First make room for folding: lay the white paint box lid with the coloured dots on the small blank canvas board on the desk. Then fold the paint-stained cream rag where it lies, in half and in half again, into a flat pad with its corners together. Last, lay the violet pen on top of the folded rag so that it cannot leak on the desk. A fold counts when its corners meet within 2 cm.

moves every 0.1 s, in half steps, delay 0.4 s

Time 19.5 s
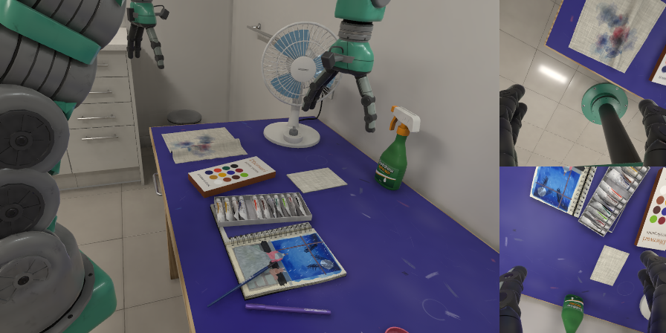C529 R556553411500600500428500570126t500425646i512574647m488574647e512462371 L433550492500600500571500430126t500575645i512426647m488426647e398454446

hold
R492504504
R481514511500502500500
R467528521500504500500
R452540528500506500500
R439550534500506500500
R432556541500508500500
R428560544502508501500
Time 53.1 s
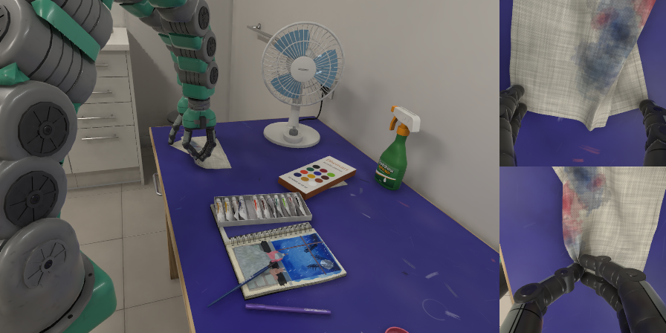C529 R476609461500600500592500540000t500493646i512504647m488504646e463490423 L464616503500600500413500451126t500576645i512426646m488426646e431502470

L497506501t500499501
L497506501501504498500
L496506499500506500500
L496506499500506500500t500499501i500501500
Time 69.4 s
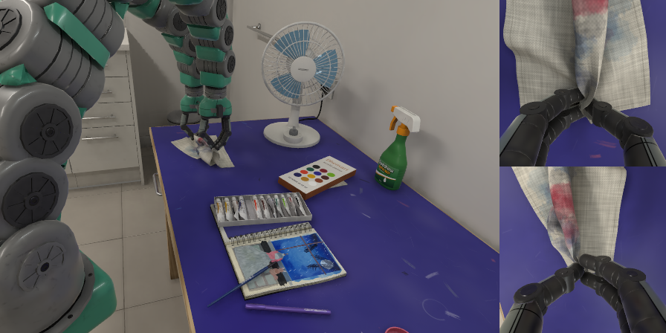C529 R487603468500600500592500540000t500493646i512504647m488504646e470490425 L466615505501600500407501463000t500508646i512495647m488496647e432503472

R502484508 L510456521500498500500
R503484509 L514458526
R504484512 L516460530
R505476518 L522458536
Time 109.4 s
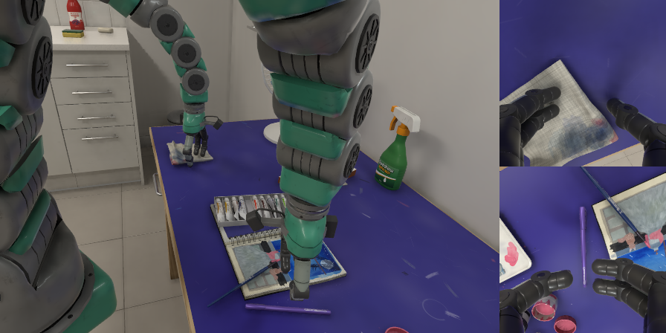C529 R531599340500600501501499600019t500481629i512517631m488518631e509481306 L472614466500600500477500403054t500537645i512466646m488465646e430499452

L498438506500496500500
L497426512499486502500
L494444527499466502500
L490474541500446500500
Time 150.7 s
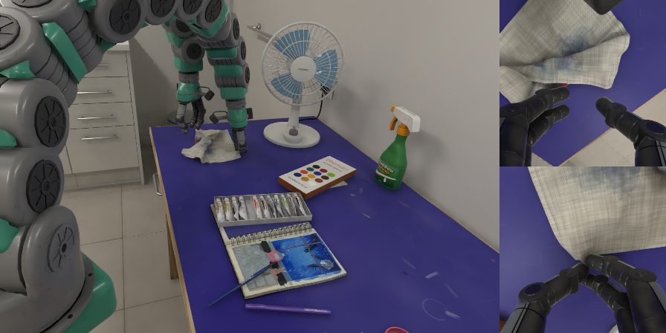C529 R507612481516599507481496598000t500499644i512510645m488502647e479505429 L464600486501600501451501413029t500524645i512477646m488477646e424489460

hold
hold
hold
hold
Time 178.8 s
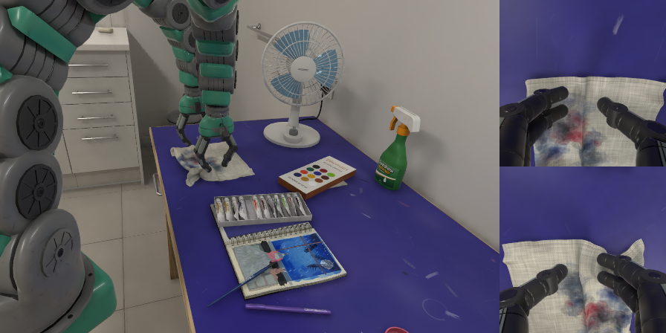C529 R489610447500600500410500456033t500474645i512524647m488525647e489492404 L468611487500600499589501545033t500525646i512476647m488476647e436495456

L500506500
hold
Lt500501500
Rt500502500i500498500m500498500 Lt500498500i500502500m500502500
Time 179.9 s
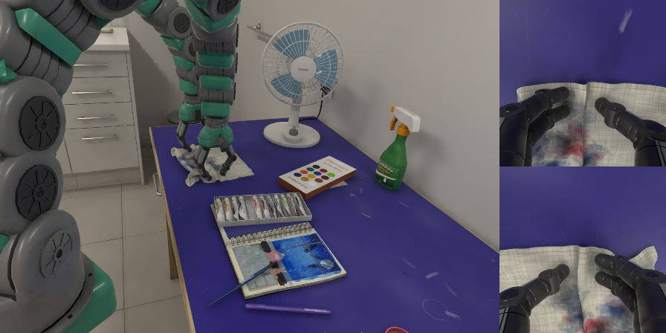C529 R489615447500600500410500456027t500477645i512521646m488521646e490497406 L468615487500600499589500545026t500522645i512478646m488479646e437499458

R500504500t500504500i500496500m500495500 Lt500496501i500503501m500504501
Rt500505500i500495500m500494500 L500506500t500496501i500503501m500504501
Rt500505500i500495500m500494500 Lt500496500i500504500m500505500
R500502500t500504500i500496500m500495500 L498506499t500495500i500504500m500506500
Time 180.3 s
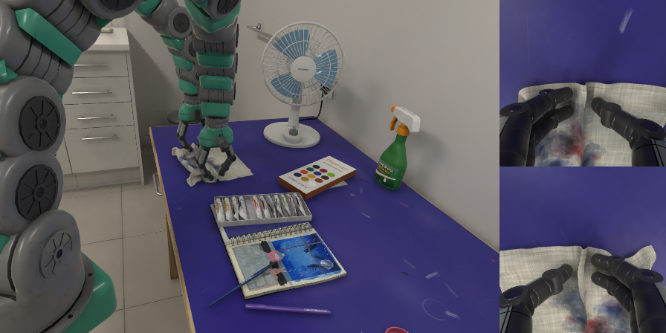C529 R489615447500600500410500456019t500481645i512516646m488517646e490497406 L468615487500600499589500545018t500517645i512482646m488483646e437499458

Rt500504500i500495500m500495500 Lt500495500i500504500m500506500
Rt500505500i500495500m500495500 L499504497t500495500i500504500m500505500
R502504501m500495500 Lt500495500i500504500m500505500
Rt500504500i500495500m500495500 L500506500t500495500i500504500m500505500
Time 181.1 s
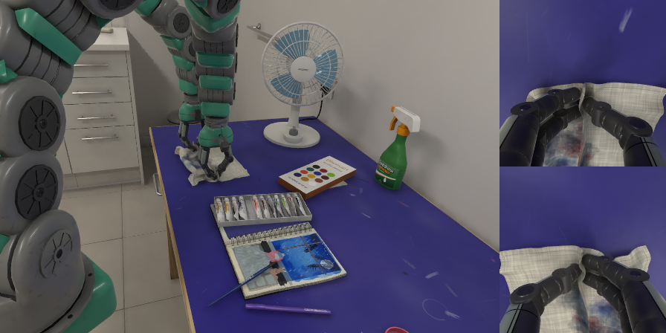C529 R489615447500600500410500456000t500491645i512506646m488505647e490497406 L468615487500600499589500545000t500507645i512490646m488494647e437499458

Rt500515493i500489495m500488494 L500504500i500506500
Rt500516493i500489495m500487494 Lt500497499i500502499m500503499
R500504500 Lt500491496i500506497m500507497
Lt500485493i500509495m500511495
Lt500485493i500511495m500512495
hold
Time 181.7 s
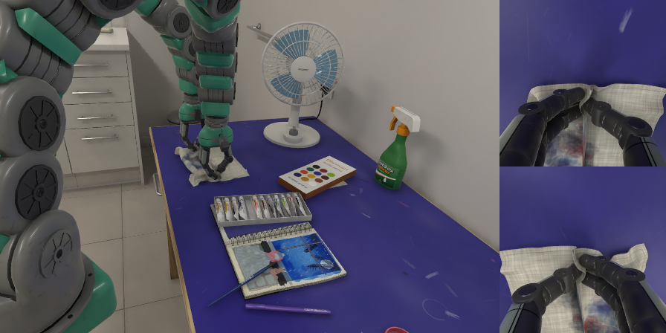C529 R489615447500600500410500456000t500492646i512503647m488503647e490497406 L468615487500600499589500545000t500508646i512495647m488494647e437499458

hold
R499486497 L496486499
R496468495498500499500 L492468497502500501500
R490456493 L487456494
R483454489 L481454492
R477456485 L473454490
R469456485 L467456485
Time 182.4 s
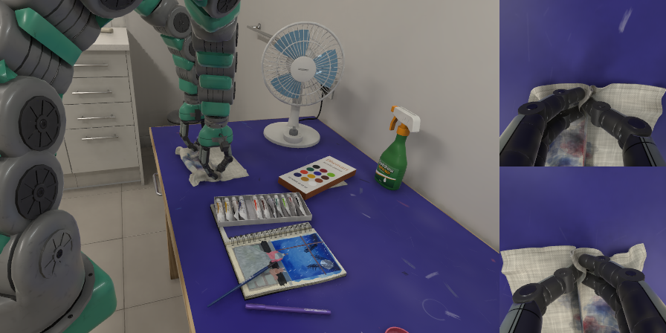C529 R489614446500600500410500456000t500492646i512503647m488503647e489496405 L468614487500600499589500545000t500507646i512495647m488496647e437498457

R465454484 L464454486
R462454485 L464452488500502500500
R465450491 L464450493
R467444500 L466444501499500502500
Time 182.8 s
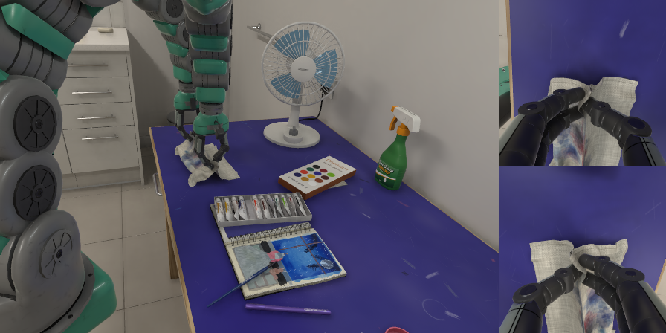C529 R486605444501600500410501456000t500492646i512503647m488503647e487488401 L464605485500600500589500545000t500507646i512495647m488496647e433490453

R467446517 L466446518
R468456534 L467454536
R469468547 L467466550
R471478555 L470476557
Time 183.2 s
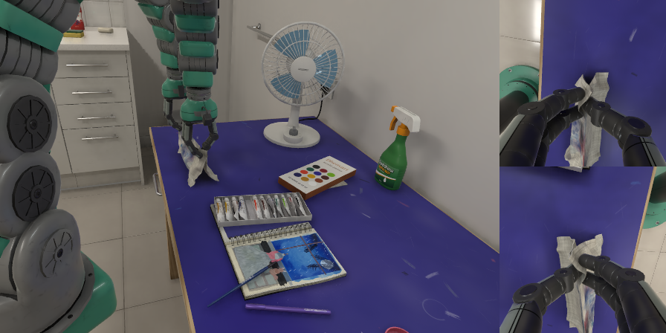C529 R478594442501600500410501456000t500492646i512503647m488503647e482480397 L457595482501600501590499544000t500507646i512495647m488496647e426480449

R477486549 L476484551
R484490539 L482488541
R493492522 L492494523
L494500508
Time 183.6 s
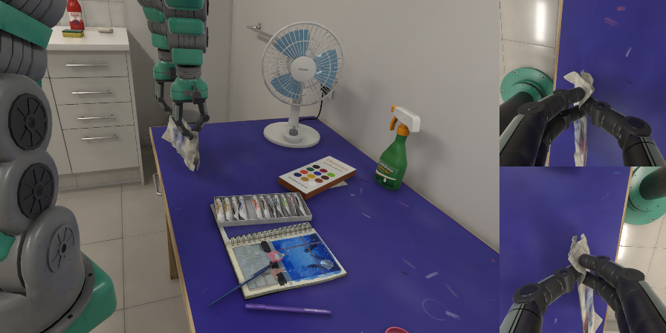C529 R471584449500600500410500456000t500492646i512503647m488503647e474476401 L449584490501600500590499544000t500507646i512495647m488496647e417474453

R500500500
hold
hold
R509516504 L508516506
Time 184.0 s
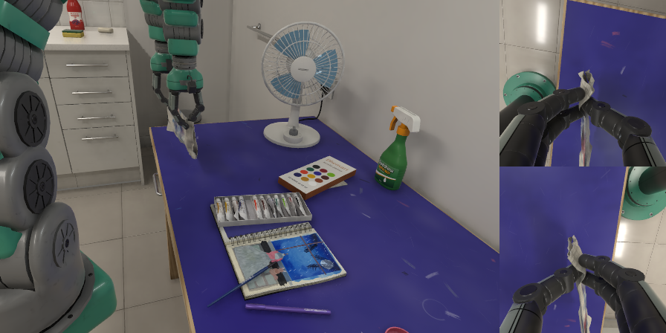C529 R468582456500600499410500456000t500492646i512503647m488503647e471476405 L447582497500600500590500544000t500507646i512495647m488496647e415474457

R519534510 L517534511
R529546517 L527548518
R538552523 L537550524
R544550527 L543548529
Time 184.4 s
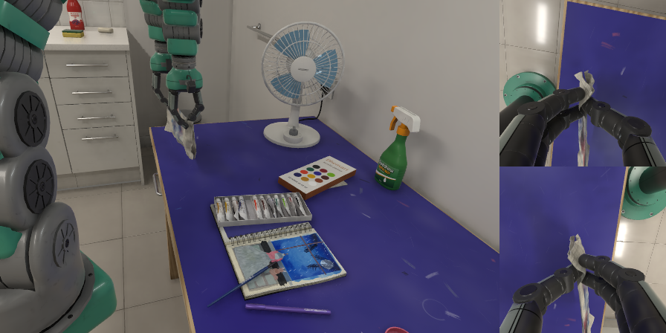C529 R468582456500600500410500456000t500492646i512503647m488503647e471477405 L447582497500600500590500544000t500507646i512495647m488496647e416475458

R549546528 L548546529
R550548526 L548544529
R548548525 L547546526
R547544526 L546544525
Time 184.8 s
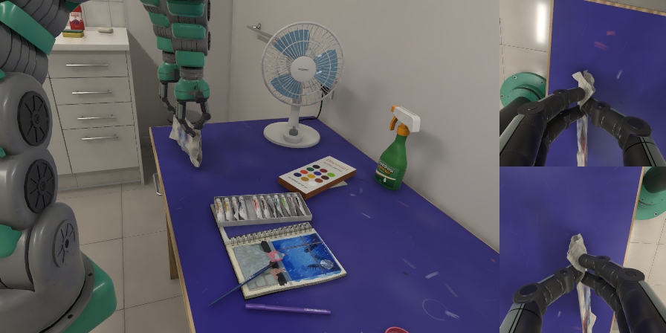C529 R474592461500600499410499455000t500492646i512503647m488503647e474485411 L453592501499600500590501544000t500507646i512495647m488496647e423485464

R545546523 L542544523
R545544523 L542542523
R543540521 L541538522
R537534517 L537532520
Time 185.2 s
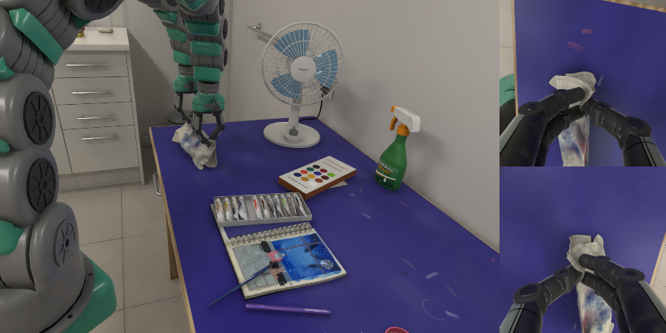C529 R483600466500600499410499456000t500492646i512503647m488503647e477492416 L462600507499600500590501544000t500507646i512495647m488496647e429493468

R531526515 L529524517
R519516508 L518514509
hold
hold
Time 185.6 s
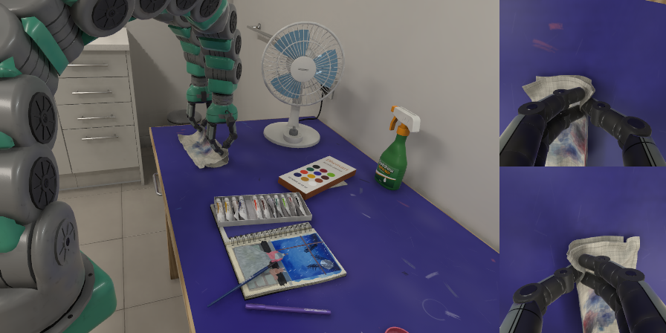C529 R493610471500600499410499455000t500492646i512503647m488503647e480503423 L472610512499600499590501544000t500507646i512495647m488496647e436507475

hold
hold
R504502501t500514493i500490495m500489495 L505500503t500487493i500510495m500510495
R509500504t500504496i500500498m500499497 L508500506t500497497i500501498m500500498
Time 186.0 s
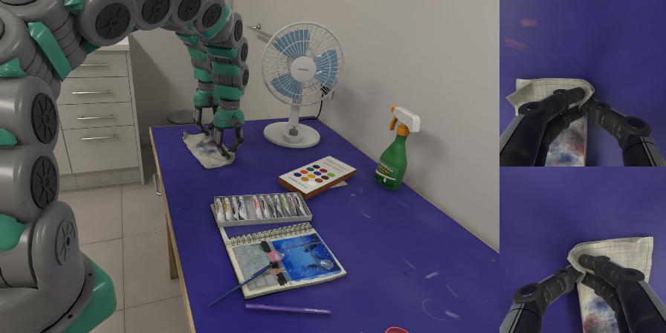C529 R496613473500600500410500456000t500492646i512503647m488503647e480506425 L475613514500600500590500544000t500507646i512495647m488496647e437509475

R511500505t500490499i500515500m500514500 L510500507t500512500i500487500m500487500
R511500505t500482500i500519500m500519500 L508500506t500520500i500480500m500480500
R511500505t500480501i500521501m500522501 L509500504t500520501i500480501m500480501
R510498507t500488500m500514500 L511500505t500511500i500488500m500488500
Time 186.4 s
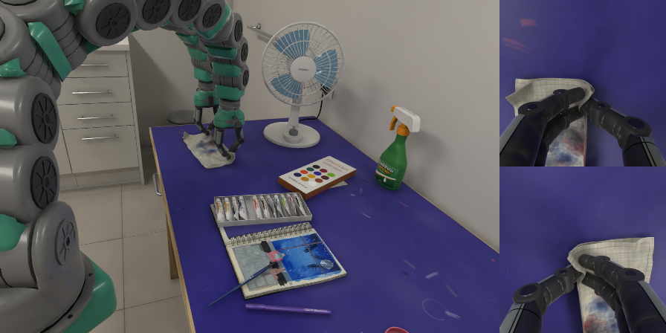C529 R497613473500600500410500456000t500492646i512503647m488503647e480506425 L476613514500600500590500544000t500507645i512495647m488495647e437509475

R510498507t500496500i500507500m500507500 L511500505i500495500
R510500507i500502500m500502500 L510498507
L507498504
R502500501
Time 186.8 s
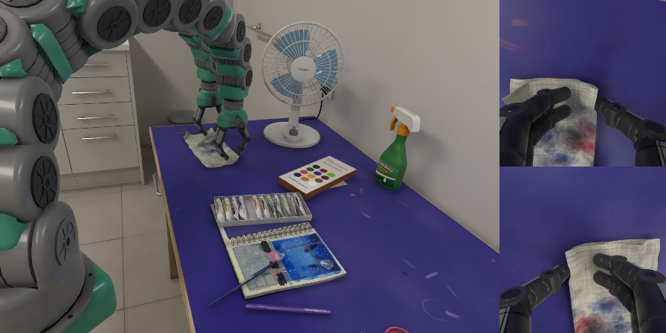C529 R499613474500600499410500456030t500475646i512522647m488522647e481507426 L477613515500600500590500544032t500525645i512476647m488477647e438511476

hold
R500498500 L500500500
R500480500 L500490500
R499458497e496478488 L500480500
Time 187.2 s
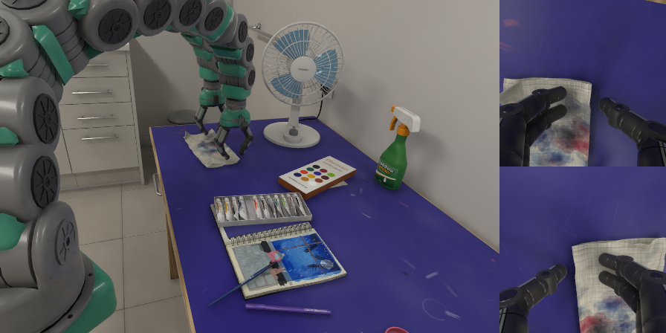C529 R501613475500600500410500456036t500473645i512526647m488526647e481508427 L479612516500600500590500544036t500527645i512474646m488474646e439513477

R501434488500506500500 L500468500
R499424473500514500500 L501458498500502500500
R498436446497526501500 L501452496500508500500
R496452423499536502500 L498450492500514500500
R498466405499546502500 L499460487500522500500
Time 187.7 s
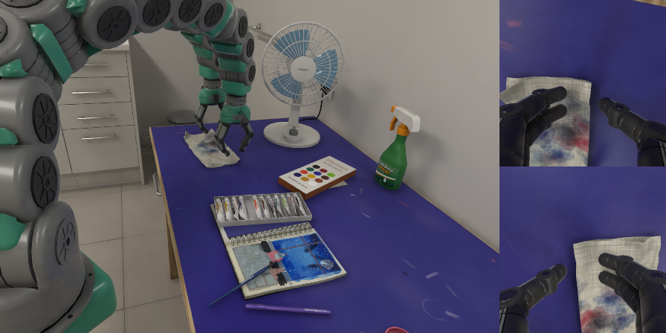C529 R500607475500600500410500456036t500473645i512526647m488526647e481502423 L479610516500600500590500544036t500527645i512474646m488474646e439510477

R501470393499552502500 L500476481500534500500
R512480388498552503500 L501492477501540498500
R523494386498550503500 L501496477501542498500
R532504387498550503500 L501496477501542498500
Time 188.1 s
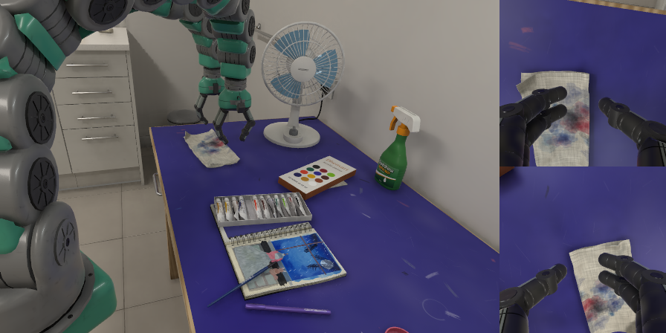C529 R500595465501600501404501472036t500473645i512526647m488526647e485492412 L479601515501600500592499539036t500527645i512474646m488474646e437505475

R533508388498550503500 L499498476501544498500
R535508386498548503500 L499500476503544499500
R535510386498548503500 L500500478503542499500
R536510387498548503500e532494411 L501500477500542500500
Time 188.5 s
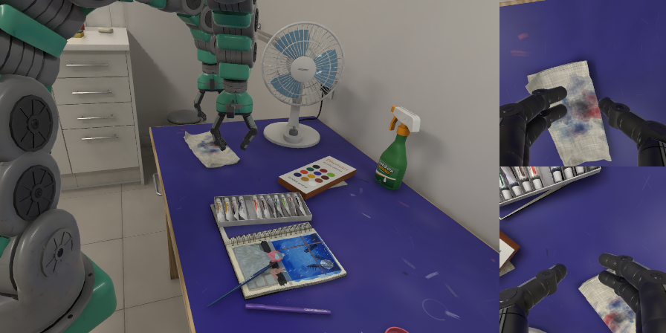C529 R502591442501600501400501508036t500473645i512526647m488526647e495483391 L479598511502600501599498513036t500527645i512474646m488474646e437500471

R533510385496548502500e528494411 L499500476500542500500
R533508388499548502500e520492415 L499498476503542499500
R535510386499548502500 L499498476503544499500
R536510387499548502500 L503498478503544499500
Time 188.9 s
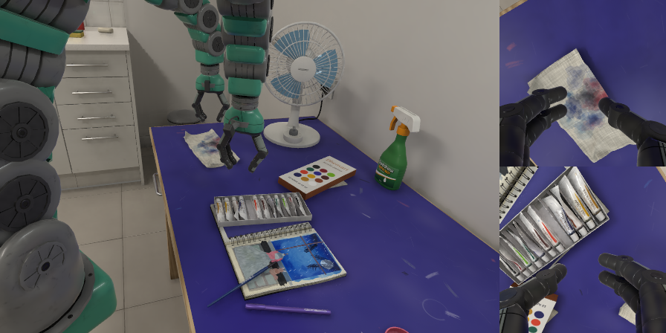C529 R509593419501600501409500542036t500473645i512526647m488526647e502479373 L479597506503600502598497481036t500527645i512474646m488474646e437497466

R532510387498546503500 L501500477503542499500
R534508391497546501500 L499500476503542499500
R534508391497546501500 L499500476502542501500
R531510388499546502500 L501498477503540499500
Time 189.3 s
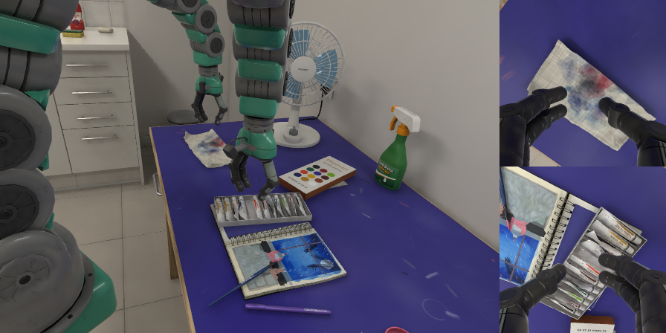C529 R516595395500600501429500571036t500473645i512526647m488526647e506477354 L479597501504600502587497451036t500527645i512474646m488474646e437494462

R532510389500546500500 L502498479503538499500
R532508397498544499500 L499498483503534499500
R530506404497542501500 L498500484502528501500
R523506422497534501500 L499500487502522501500
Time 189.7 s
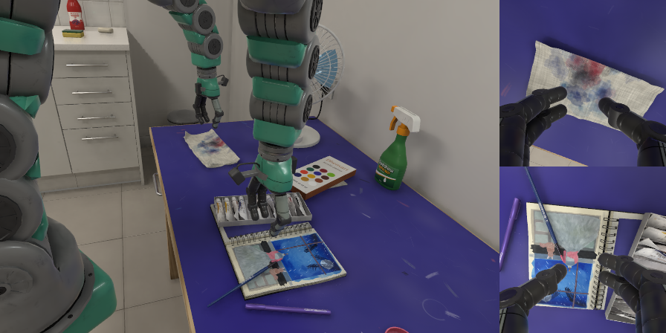C529 R523597371500600500457500590036t500473645i512526647m488526647e508475337 L479597496505600502568498426036t500527645i512474646m488474646e437492458

R517504442498524499500 L501500491500516500500
R510502466498514499500 L501498496500510500500
hold
L500500500
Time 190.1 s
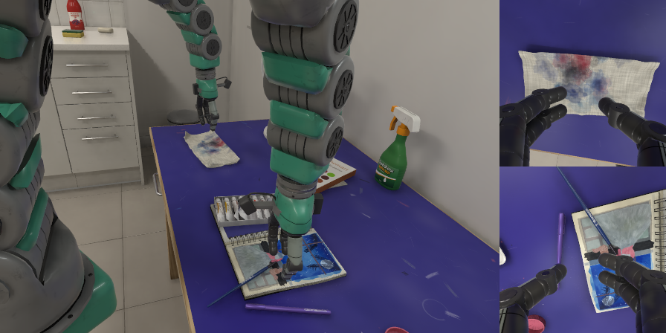C529 R529599349499600500489499599036t500473645i512526647m488526647e509475321 L479597492506600503547500412036t500527645i512474646m488474646e437490455

R500500500
R500500500500500500500
Rt500497501i500503501m500503501
R500500500t500484504i500515503m500515503
